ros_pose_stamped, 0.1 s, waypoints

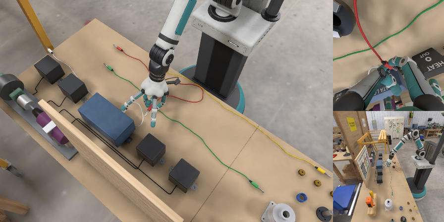R 634 33 63, 37 5 -93, 92 11 37, 158, tips 0 28 99, 13 -4 145, 69 95 129, -69 95 129, -12 -3 144. Base. Camera 1014 408 1008, -38 -29 -88, -63 78 1
pose: {position: {x: 0.6338, y: 0.0328, z: 0.0632}, orientation: {x: 0.650, y: 0.736, z: 0.144, w: 0.122}}
gripper: {position: 0.1581}
thumb: {thumb_x: 0.0000, thumb_y: 0.0278, thumb_z: 0.0991}
index: {index_x: 0.0126, index_y: -0.0043, index_z: 0.1451}
middle: {middle_x: 0.0685, middle_y: 0.0950, middle_z: 0.1294}
ring: {ring_x: -0.0691, ring_y: 0.0954, ring_z: 0.1291}
little: {little_x: -0.0123, little_y: -0.0030, little_z: 0.1443}
base: {forward: 0.0000, left: 0.0000, turn_left: 0.000}

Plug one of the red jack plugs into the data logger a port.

pose: {position: {x: 0.6580, y: 0.0019, z: 0.0498}, orientation: {x: 0.696, y: 0.692, z: 0.135, w: 0.135}}
gripper: {position: 0.1576}
thumb: {thumb_x: 0.0000, thumb_y: 0.0278, thumb_z: 0.0987}
index: {index_x: 0.0055, index_y: -0.0037, index_z: 0.1415}
middle: {middle_x: 0.0688, middle_y: 0.0952, middle_z: 0.1291}
ring: {ring_x: -0.0693, ring_y: 0.0950, ring_z: 0.1289}
little: {little_x: -0.0053, little_y: -0.0026, little_z: 0.1405}
base: {forward: 0.0006, left: 0.0001, turn_left: 0.001}
